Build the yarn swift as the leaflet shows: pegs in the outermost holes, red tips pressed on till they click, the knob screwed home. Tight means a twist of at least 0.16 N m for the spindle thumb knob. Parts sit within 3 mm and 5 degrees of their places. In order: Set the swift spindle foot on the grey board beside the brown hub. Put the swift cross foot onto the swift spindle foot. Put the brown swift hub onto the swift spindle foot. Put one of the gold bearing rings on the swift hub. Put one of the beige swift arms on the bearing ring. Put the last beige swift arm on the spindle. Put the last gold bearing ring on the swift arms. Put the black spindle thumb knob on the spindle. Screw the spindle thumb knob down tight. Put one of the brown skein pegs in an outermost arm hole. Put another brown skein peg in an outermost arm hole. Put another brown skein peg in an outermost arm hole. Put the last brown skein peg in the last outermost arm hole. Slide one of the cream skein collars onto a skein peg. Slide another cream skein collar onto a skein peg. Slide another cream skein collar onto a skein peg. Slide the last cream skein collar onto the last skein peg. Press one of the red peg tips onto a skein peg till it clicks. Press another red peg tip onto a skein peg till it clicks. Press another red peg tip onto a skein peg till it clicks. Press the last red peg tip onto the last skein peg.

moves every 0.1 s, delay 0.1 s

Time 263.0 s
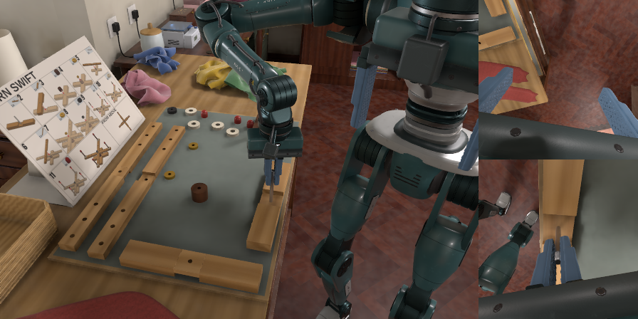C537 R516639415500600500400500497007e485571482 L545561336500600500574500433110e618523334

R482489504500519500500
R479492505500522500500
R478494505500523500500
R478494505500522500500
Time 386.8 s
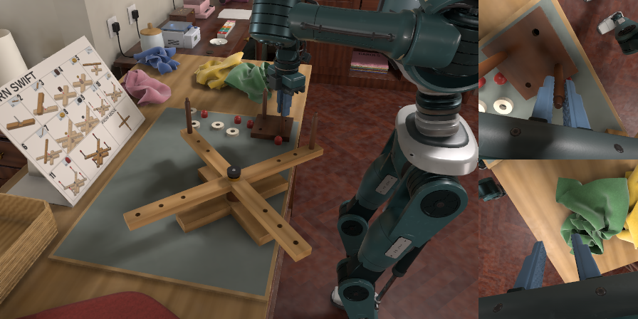C537 R529602561500600500411500545034e596558593 L530639491500600501553500415013e515552425

L498482498
L492475490
L483474479499500501500
L474477467498500502500
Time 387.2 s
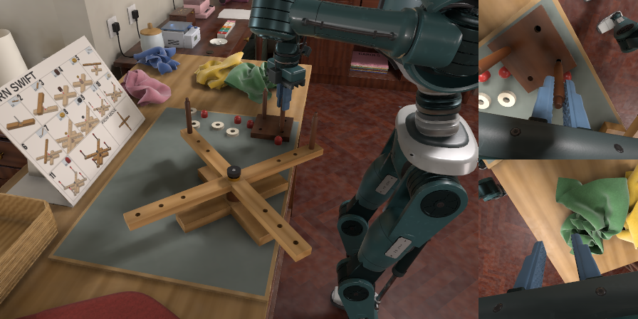C537 R529602561500600500411500545034e596558593 L529633490500600501553501415013e515548422

L467481458498500502500
L464484453498499502500e502485453
L463485452498499503500e505486454
L462486452498500503500e507490455
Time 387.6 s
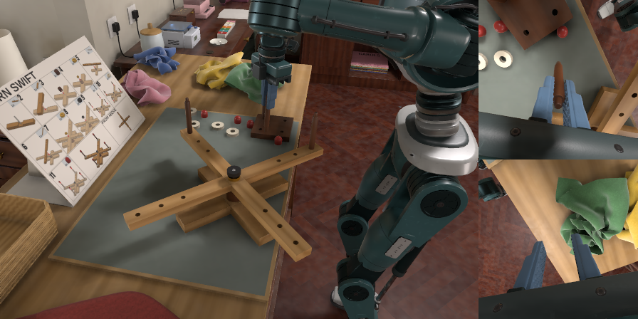C537 R529602561500600500411500545034e596558593 L516624473497600499553501415013e514542404

L462486452498500503500e509493457
L462486452498499503500e511494460
L462486452498499503500e512497464
L461489452498500503500e513498466
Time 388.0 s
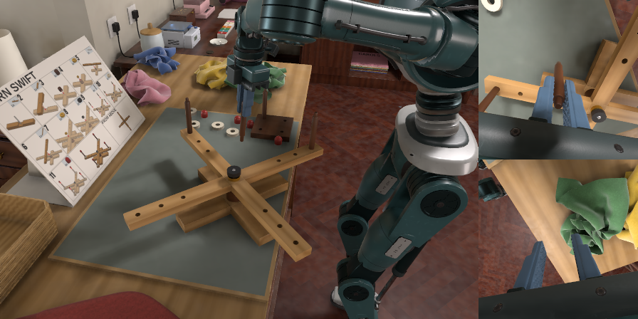C537 R529602561500600500411500545034e596558593 L500618452493600497554501416013e518538385

L461493452498500502500
L461496452498499503500
L461498451498499503500
L461500451498499503500
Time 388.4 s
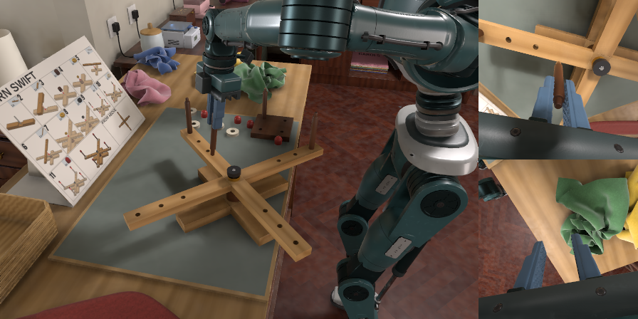C537 R529602561500600500411500545034e596558593 L483615432489599494554501416013e523539372

L461500451498500503500
L461500451498500503500e506504489
L461500452498499503500e504504493
L463501455498499503500e501506497
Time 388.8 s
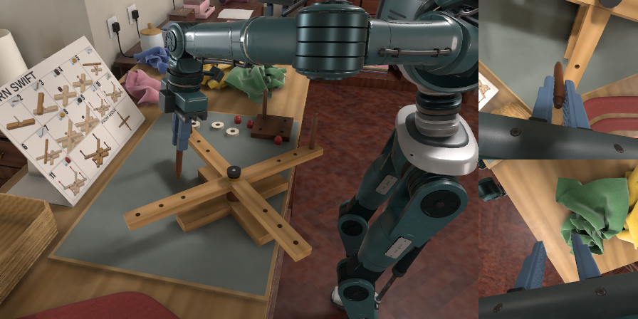C537 R529602561500600500411500545034e596558593 L466615410485599492554501416013e527542365

L467504459498500503500e499508499
L476508470499500503500e498508500
L485509482e498506501
L493506493
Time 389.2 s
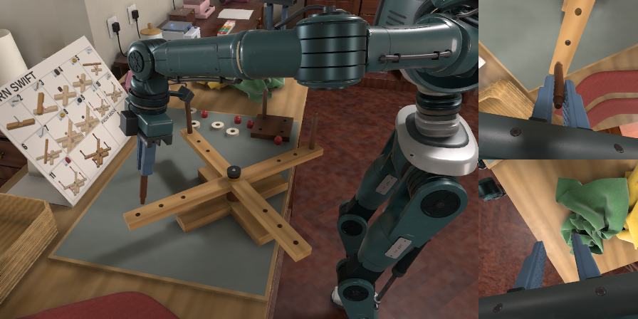C537 R529602561500600500411500545034e596558593 L453617393482598489555501416013e527545364

L498502499
hold
hold
L501501500499500500500
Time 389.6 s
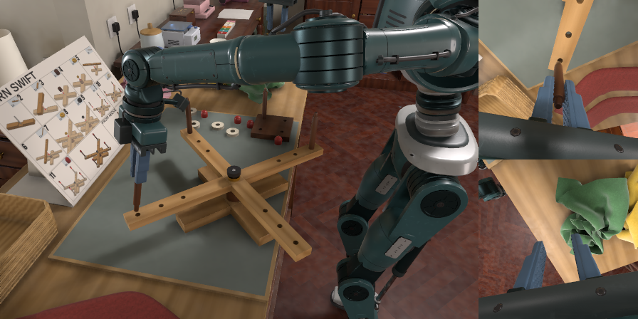C537 R529602561500600500411500545034e596558593 L451618391481598489555501416013e526546365

L501502500
L501503501499500501500
L501504501
L501504500
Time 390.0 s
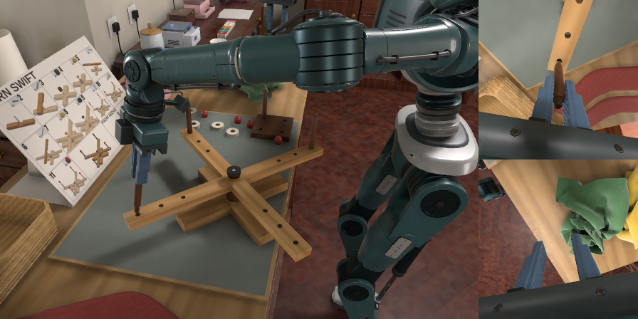C537 R529602561500600500411500545034e596558593 L451619391481597488555501416013e526546365

L501505500
L501504500
L501502500
L501501501
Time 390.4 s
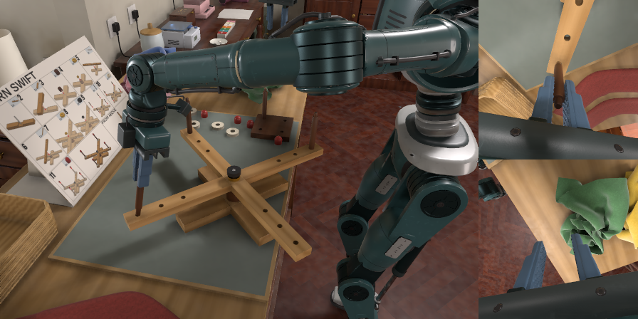C537 R529602561500600500411500545034e596558593 L452621391480597488555501416013e526546364

L501501501500500499500
L499500500502500496500
L496500498505500493500
L494500497506500491500
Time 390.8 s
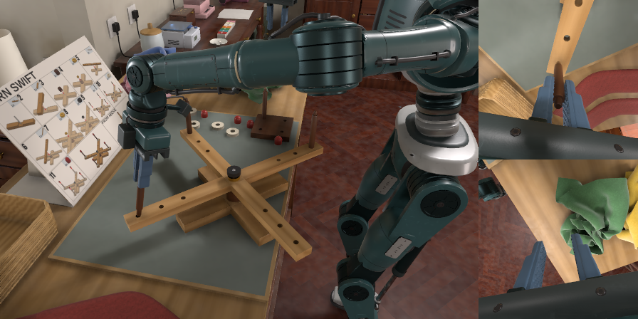C537 R529602561500600500411500545034e596558593 L452621391482598488555500417013e526547365

L493501496505500491500
L493501496504500492500
L494502497505500492500
L496505499
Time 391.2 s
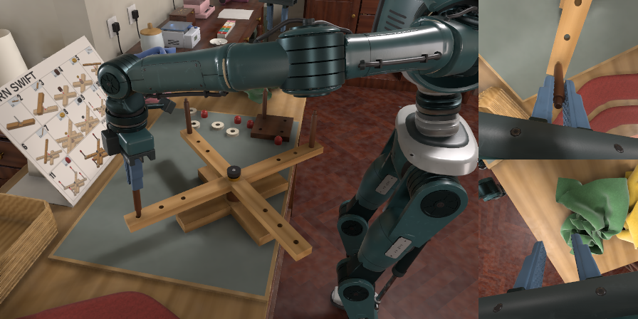C537 R529602561500600500411500545034e596558593 L449621389495600496555499417013e522550371

L499508500
L500507499
L499505499
L499503500
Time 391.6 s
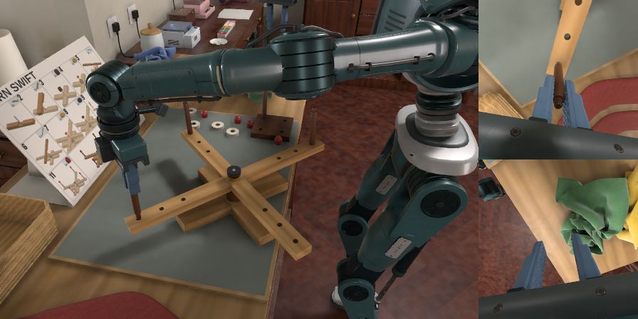C537 R529602561500600500411500545034e596558593 L448624389499600499555499417013e520553374

hold
L501500500500500500500
hold
L500500500
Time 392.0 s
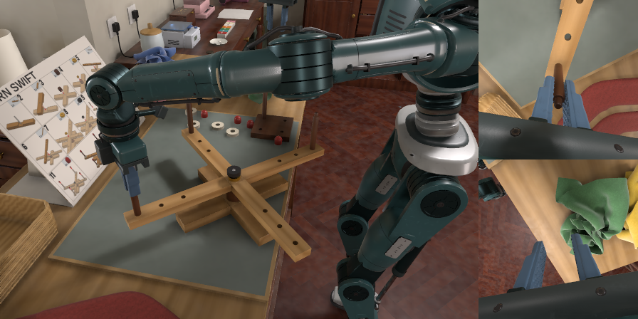C537 R529602561500600500411500545034e596558593 L448625389500600499555499417013e520553374

hold
hold
hold
L501500499
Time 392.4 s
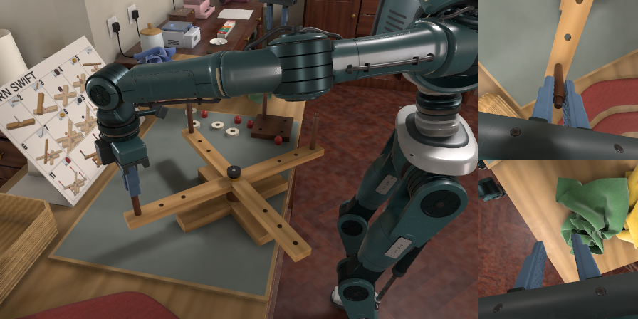C537 R529602561500600500411500545034e596558593 L448625389500600499555499417013e520553374

L501500498
L501500498
L501500499500500500521
hold
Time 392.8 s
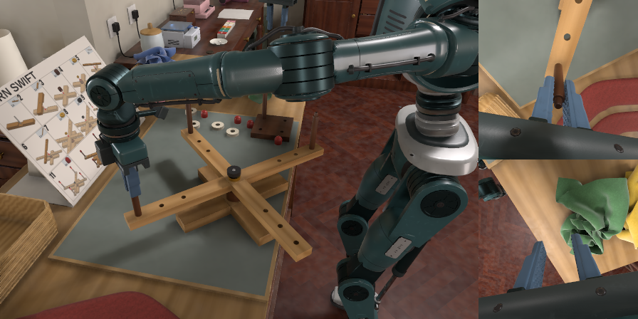C537 R529602561500600500411500545034e596558593 L448625388500600499555499417013e520553374

hold
hold
hold
hold
L500491500
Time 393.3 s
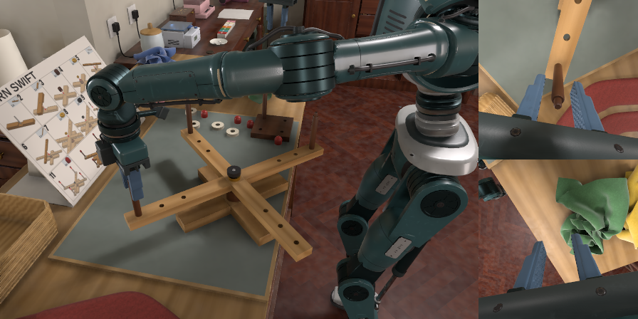C537 R529602561500600500411500545034e596558593 L448625388500600499555499417034e520553374

L500481500
L503471505
L507468512
L515475526
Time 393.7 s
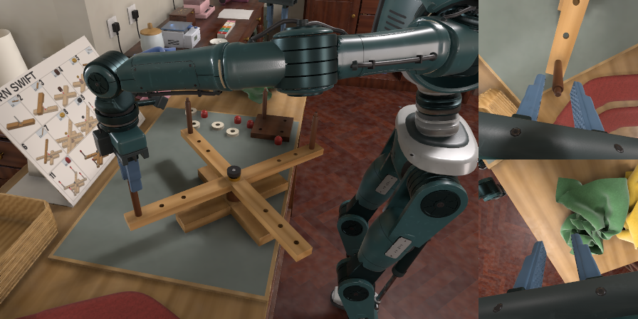C537 R529602561500600500411500545034e596558593 L449617389500600499555500417034e521550373

L523488539500501499505
L528499548e503488499
L530505552
L531507553500500500497
